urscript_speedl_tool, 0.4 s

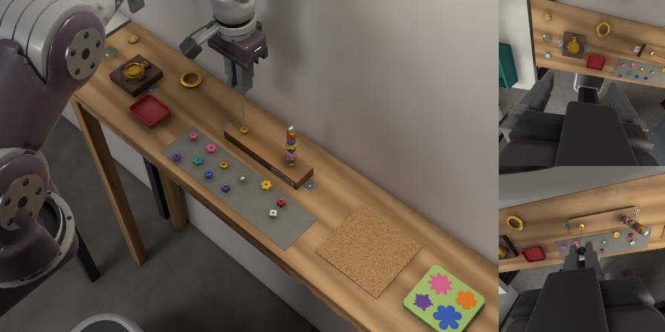R -53 810 791, 0 100 0, 73 0 -69, 14. L -271 718 938, 0 100 0, 72 0 -69, 94. Base. Camera 976, -4 80 60, 100 5 0

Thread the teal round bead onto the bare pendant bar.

speedl(in_tool([0.001, 0.001, 0.041, 0.00, 0.00, 0.00]), a=5) # right
rq_move(255) # right
speedl(in_tool([0.000, 0.000, 0.000, 0.00, 0.00, 0.00]), a=5) # left
rq_move(0) # left
set_base([0.000, 0.000, 0.000])
